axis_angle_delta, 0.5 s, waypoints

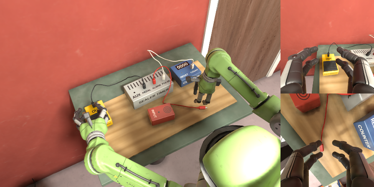R 482 -91 79, 13 8 -99, 85 -52 7, 27, tips 19 -21 147, 18 21 146, -18 21 146, -18 -21 146. L 572 376 210, 94 -13 -32, -14 -99 0, 49, tips 18 33 147, 18 -32 147, -18 -33 147, -18 32 147. Base. Camera 25 379 956, 56 -23 -80, -47 -88 -8

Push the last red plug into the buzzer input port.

right position: -1.3 1.8 -2.8; rotation: -0.50 0.76 0.41 9.0; gripper: 2.6; thumb: 0.0 0.0 0.0; index: 0.0 0.0 0.0; middle: 0.0 0.0 0.0; ring: 0.0 0.0 0.0
left position: 0.0 0.0 0.0; gripper: 5.0; thumb: 0.0 0.0 0.0; index: 0.0 0.0 0.0; middle: 0.0 0.0 0.0; ring: 0.0 0.0 0.0
base: 0.0 0.0 0.0
